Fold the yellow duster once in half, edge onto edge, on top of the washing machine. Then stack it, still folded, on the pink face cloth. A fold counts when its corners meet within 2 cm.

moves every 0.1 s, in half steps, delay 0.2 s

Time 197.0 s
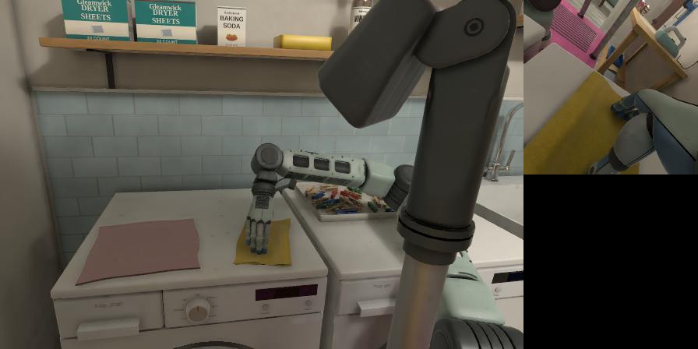C518 R506608439499600499490499401080t513489603i518589604m504589606r489591602l477588586e608580469

Rm499500500e504476491
Re505472489
hold
R500498497
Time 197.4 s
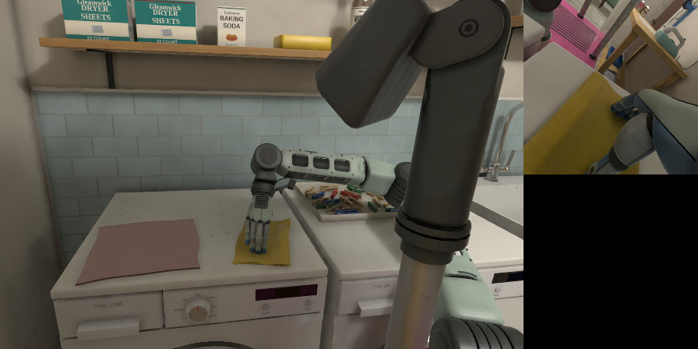C518 R506608439499600498490498401080t513489603i518589604m503590605r489591602l477588586e609576467

hold
hold
hold
Re501478491
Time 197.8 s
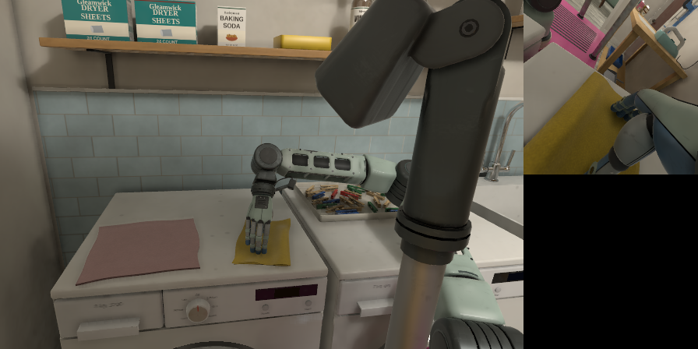C518 R506608439499600498490498401080t513489603i518589604m503590605r489591602l477588586e609576467

R500498497e505440472
Re506414457
R501500498500500500500e501410451
Re495412449
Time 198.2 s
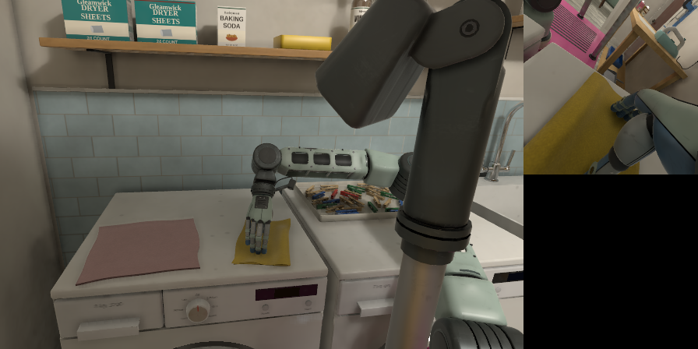C518 R506608439499600498490498401080t513489603i518589604m503589605r489591602l477588586e610564462

Re488416445
Re482420443
Re478426442
Re473432441
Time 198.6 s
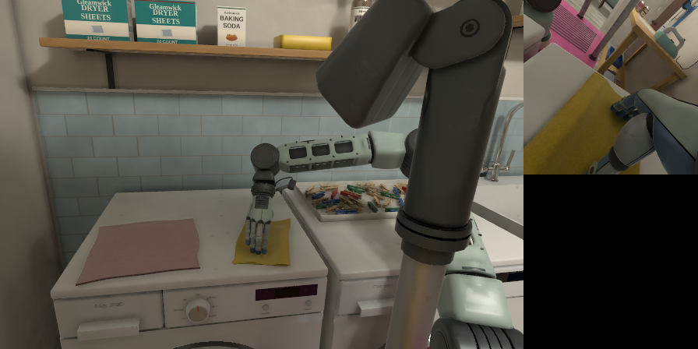C518 R506608439499600498490498401080t513489603i518589604m503589605r489591602l477588586e607546450

Rm501500499e470436439
Re466440438
Rm501500500e463446439
Re461452442
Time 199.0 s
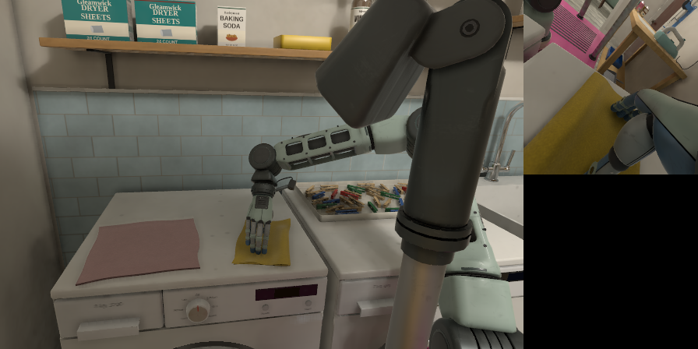C518 R506608439499600498490498401080t513489603i518589604m503589605r489591602l477588586e601532437

Re459458444
Re458464445
Re459468448
Re459474451
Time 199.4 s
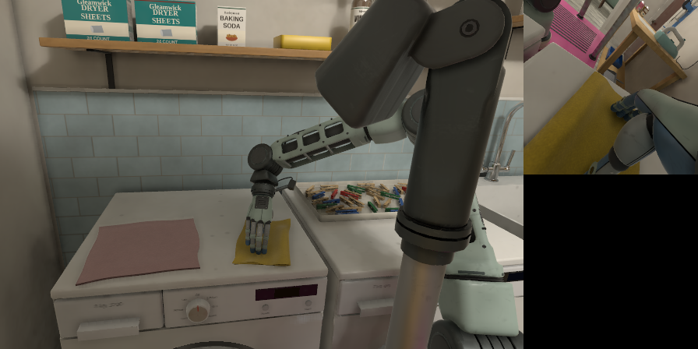C518 R506608439499600498490498401080t513489603i518589604m504590605r489591602l477588586e592522424

Re460478454
Re460480456
Re462484457
Re464488461
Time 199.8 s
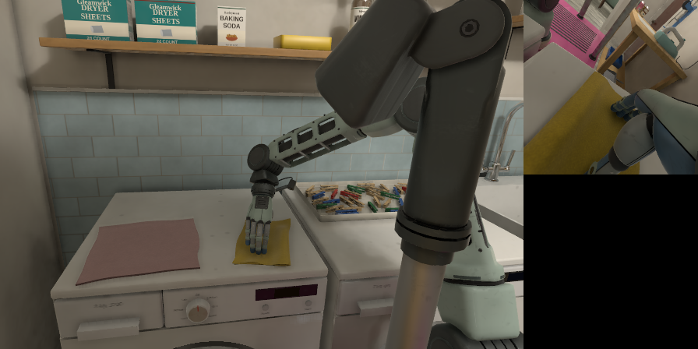C518 R506608439499600498490498400080t513489603i518589604m504590605r489591602l477588586e584517414

Rm499500500e464490464
R501498498e466492465
Re469494471
hold
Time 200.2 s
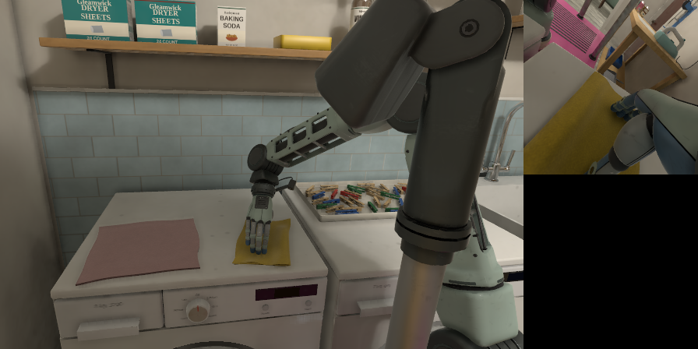C518 R506608439499600498490498400080t513489603i518589604m503590605r489591602l477588586e576515406

Rm500500501
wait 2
R500500497
R500502497500500500500
R503502492500496500500
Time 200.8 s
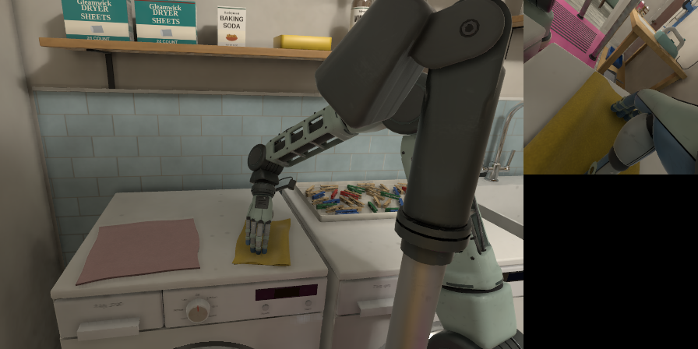C518 R506608439499600498490498400080t513489603i518589604m503590606r489591602l477588586e574514404

R505502486500492500500
R508502479501490498500t500501500m501500500
R510502475501488498500
R512502469501486498500
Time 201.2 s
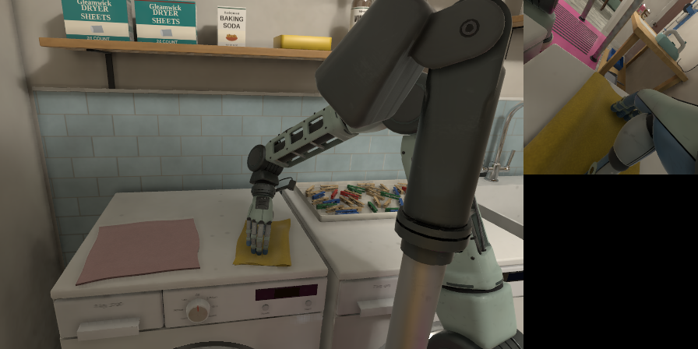C518 R506608438499600498494498400080t513488603i518589604m503590606r489591602l477588586e575514403

R515502466501486498500m501500500
R515502466500486500500
R513502468500486500500t500502501
R511502471501488498500
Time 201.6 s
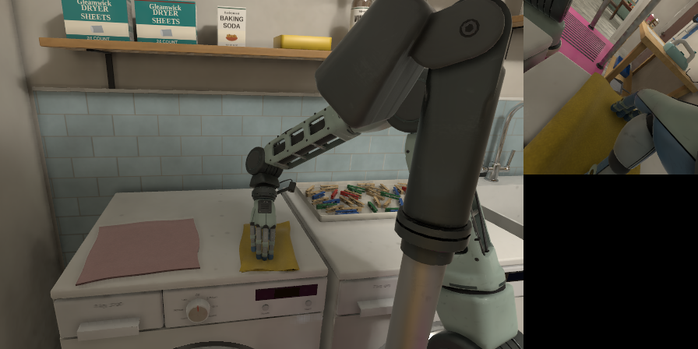C518 R509608431500600498504498400080t513489603i518589604m503590605r489591602l477588586e576512400

R509500477
R508502481500496500500
R505502486
R503500492t501503501
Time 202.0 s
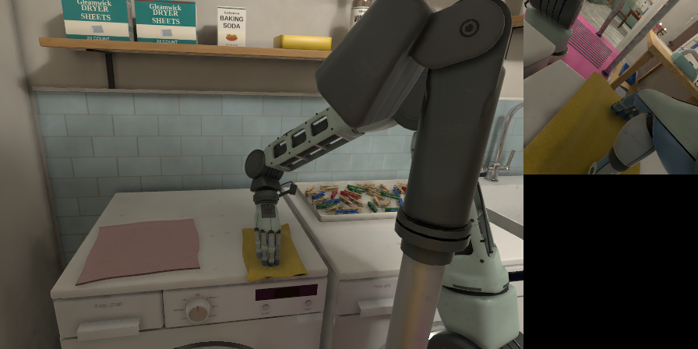C518 R511608426500600498511498401080t512489603i518589604m504590605r489591602l477588586e577511397

hold
hold
hold
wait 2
Rm500500499
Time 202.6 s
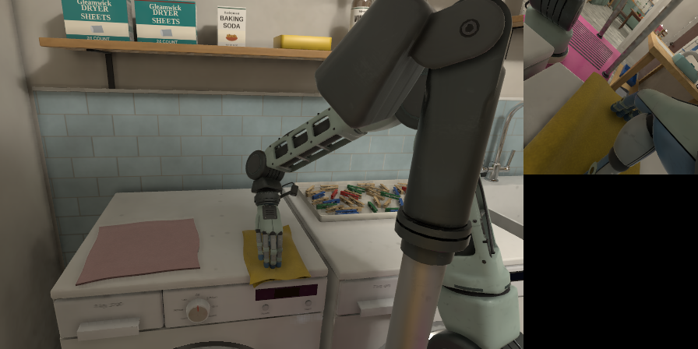C518 R511608425500600498511498401080t513489603i518589604m504590604r489591602l477588586e577511396

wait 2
Rt501503500m499500500
hold
Rm500500501
Rt500503501
hold
Rt500503501
Rt500504501
hold
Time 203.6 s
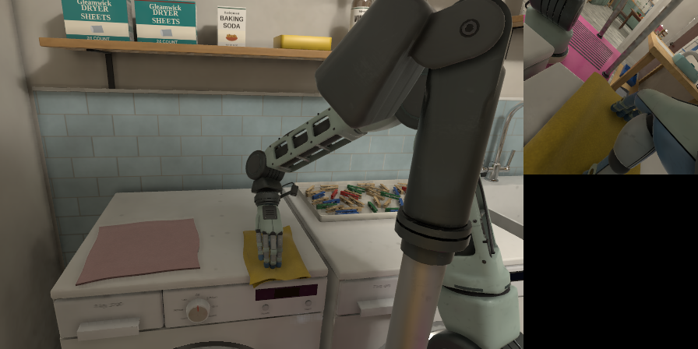C518 R511608425500600498511498401080t513492604i518589604m503590605r489591602l477588586e577511396

hold
hold
Rt500501499
hold
Rt500501500
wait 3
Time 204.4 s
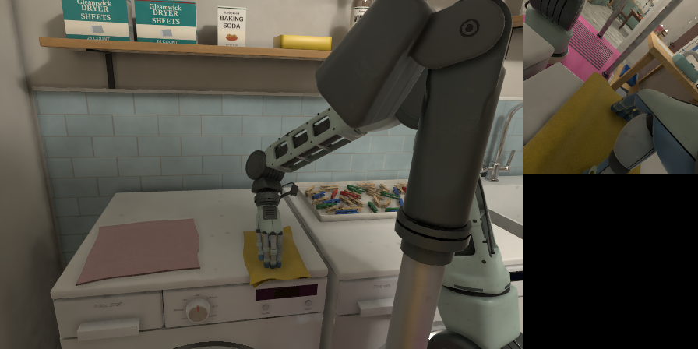C518 R511608425500600498511498401080t513493603i518589604m503590605r489591602l477588586e577511396

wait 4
Rm500499500
hold
R501502498
hold
hold
hold
Rm500500501
hold
hold
R501494498
R501484498t500505501i500498500m500496500r500497500l500498501
R499476494509500501500t500501501i500498501m500497500
R499472487522500504500i500498501m500496500r500495500l500497502
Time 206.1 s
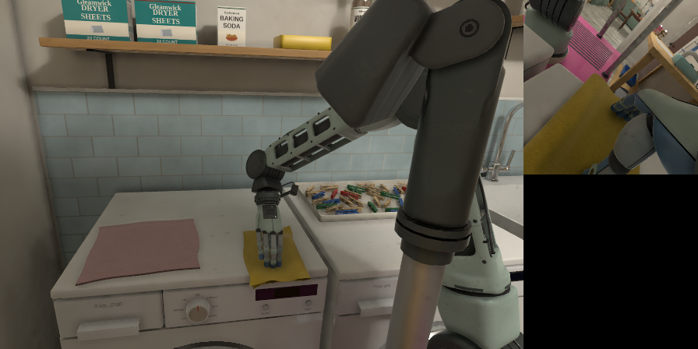C518 R512607425500600498511497401080t513494604i518588604m503589606r489590603l477588586e577510396

R501470478531498505500i500497501
R498470472534498505500t500501500i500498500m500501499r500500499l500501500
R499472464536498504500t500503500i500495500m500496499r500497500l500497501
R499476460536498504500t500508501i500498501m500499500r500495500l500496502
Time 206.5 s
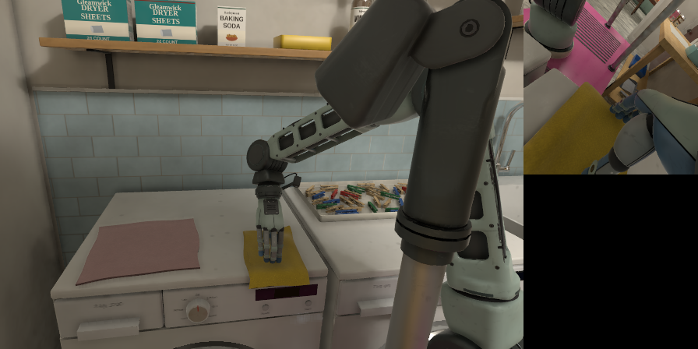C518 R511601422497598518512518402078t513494604i517585605m503585606r489585602l476585587e583506383

R501482454538498505500t500522501i500490502m500494500r500494500l500495502
R502492452538498505500t500503500i500498500m500499500r500494500l500497501
R501500451538496505500t500511500i500493500m500495500
R501508451538496505500t500495499i500503499m500496500r500497500l500499500
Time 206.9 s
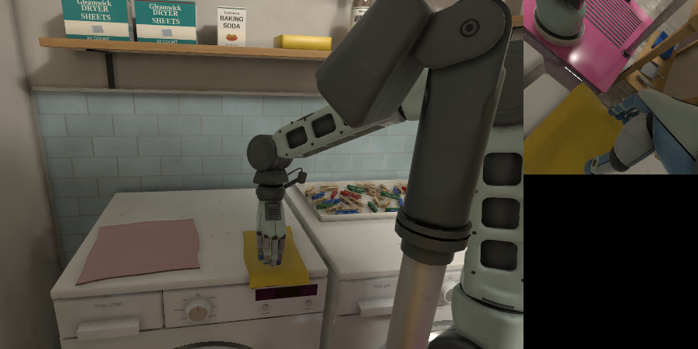C518 R511597413493589545512545412058t513509606i517577607m503581605r489579602l477578591e590503366

R502518457535498506500t500498499i500499499m500495500r500496500l499499500
R501526461531498505500i500499499m500495500
R501532468520498502500m500496500
R500534476509500501500t500503500i500499500m500499500
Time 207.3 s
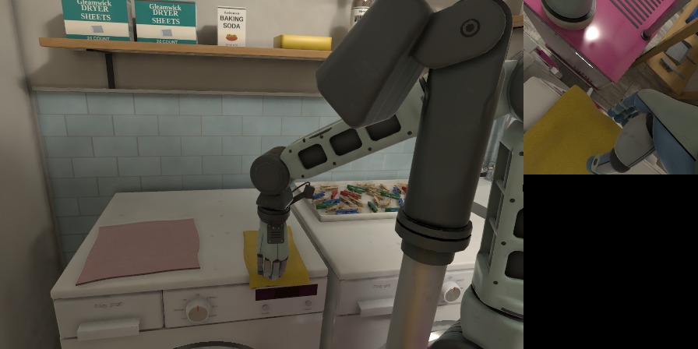C518 R511601405489574567512568427059t513505605i517577605m503576605r490575602l477573592e596502356

R501536486t500510500i500496500m500498500
R501534491t499500500i500498500m500499500
R501530496t500497500
R500524497
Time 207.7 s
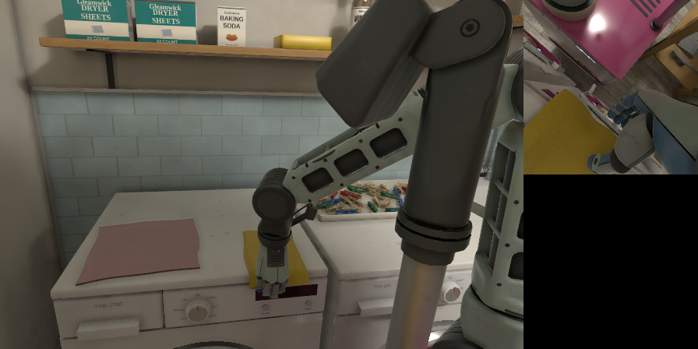C518 R511609401489571570511571430050t513510605i517574605m503574605r490574602l477573592e594502358

R501518498
R500512500t500499500
R500506500
hold
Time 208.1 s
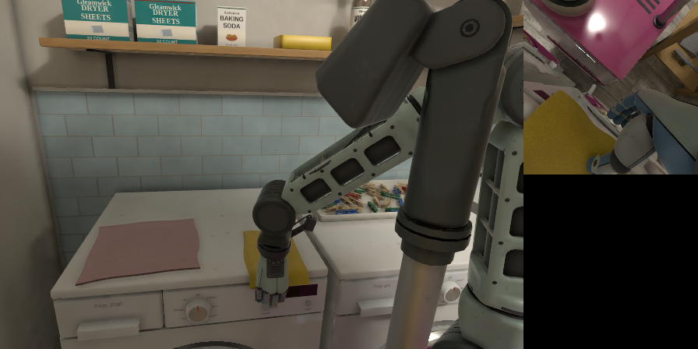C518 R511613401488571570511571430056t513505605i517574605m503574605r490574602l477573592e592502360

Rl500503499
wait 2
R500498503
R499498509
R497498515
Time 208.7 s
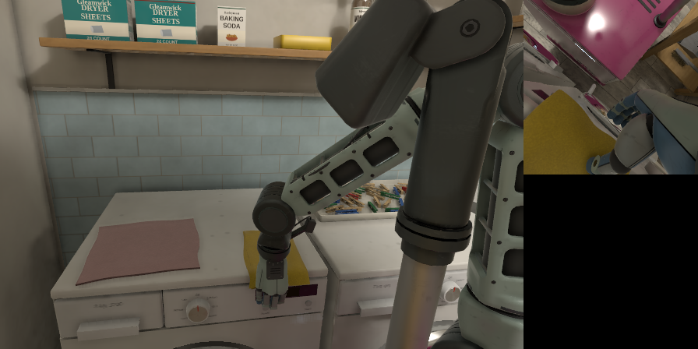C518 R511614401489571569511570430056t513505605i517574605m503574605r490574602l477574592e592502361

R497496518
R499496519
R497494518
R497492515
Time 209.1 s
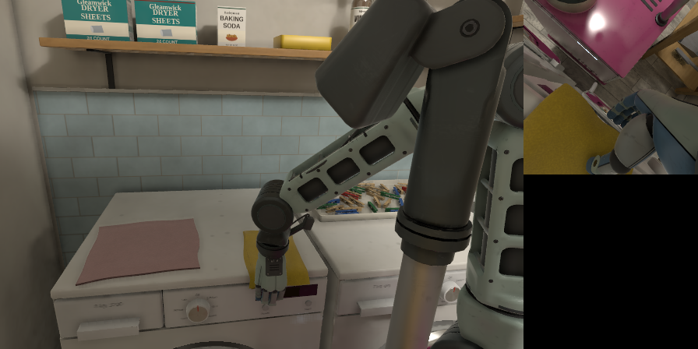C518 R510613405488571569511570430056t513505605i517574605m503574605r490574602l477574592e591503362

R499492509
R500490503
R500488500
R500486497
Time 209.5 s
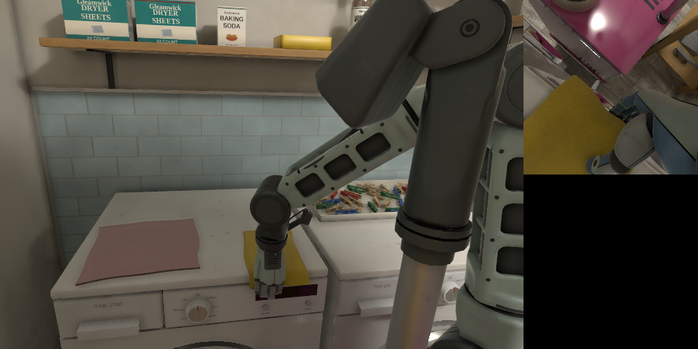C518 R510612408489571569511570430056t513505605i517574605m503574605r490574602l477574592e591503363

R502486494
R502486494
R501486496
R500486497
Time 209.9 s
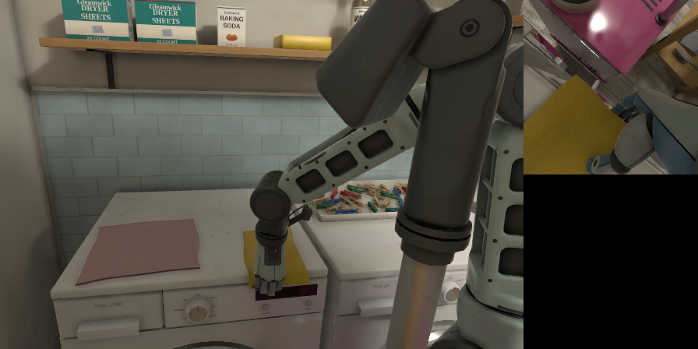C518 R510609407489571570511570430056t513505605i517574605m503574605r490574602l477574592e592502361

R500486500
R500486503
R500486503
R499486504
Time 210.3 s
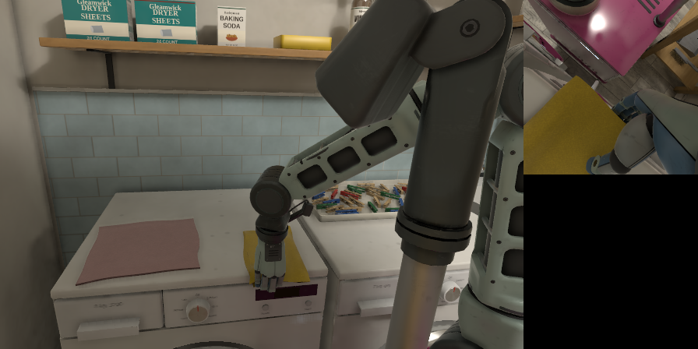C518 R510606408489571569511570430056t513505605i517574605m503574605r490574602l477574592e593502360

R499486504
R500490503
R500496500
hold
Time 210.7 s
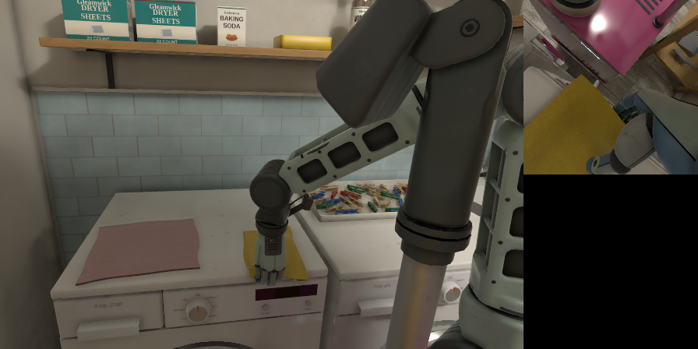C518 R510604409488571570511570430056t513505605i517574605m503574605r490574602l477574592e594502359

hold
Rt500501500i500499500m500499500l499501500
Rt500505500i500495500m500495500r500495500l499497500
R501500496
R501502496t500505500i500495500m500495500r500495500l500497500
R501502496t500504500i500495500m500495500r500495500l500497499
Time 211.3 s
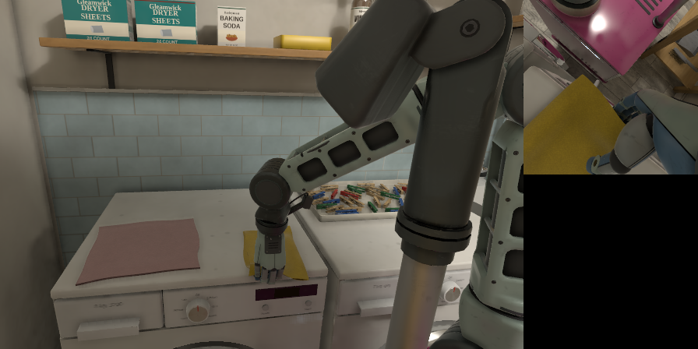C518 R509604409489571569511570430051t513507605i517571605m503571605r490572602l477572592e594502359

R501502496t500504500i500495500m500495500r500495500l500496500
R502502494t500504500i500495500m500495500r500495500l500496500
R502504494t500504500i500495500m500495500r500495500l500495500
R501502496t500504500i500495500m500495500r500495500
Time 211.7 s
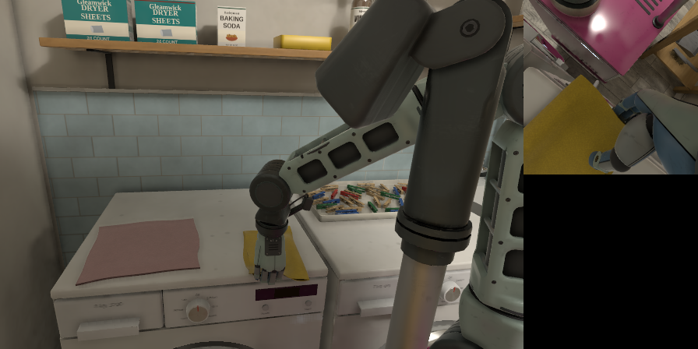C518 R510605408489571569511570430040t513512605i517565605m504565605r490566602l477568592e594502359

R501502496t500504500i500495500m500495500r500495500l500496500
R502502494t500504500i500495500m500495500r500495500l500495500
R502502494t500504500i500495500m500495500r500495500l500495500
R499502494t500505500i500495500m500495500r500495500l500495500
